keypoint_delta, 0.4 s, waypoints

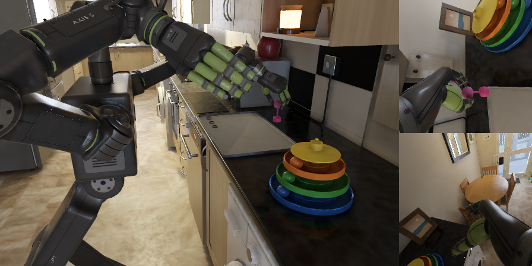R 62 96 527, 76 61 22, 28 0 -96, 96, tips 15 -12 123, 21 106 124, 4 106 125, -13 107 122, -28 104 102. L 301 321 1100, 36 86 35, -73 2 69, 23, tips 15 -25 124, 24 -64 125, 6 -62 125, -10 -42 56, -22 -42 51. Base. Camera 528, 0 37 93, 100 1 0

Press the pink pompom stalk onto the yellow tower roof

R500501499500499501501499501 L510455376537501467503502476t502478493i498511497m500512495r500500500l501500500 B500500500
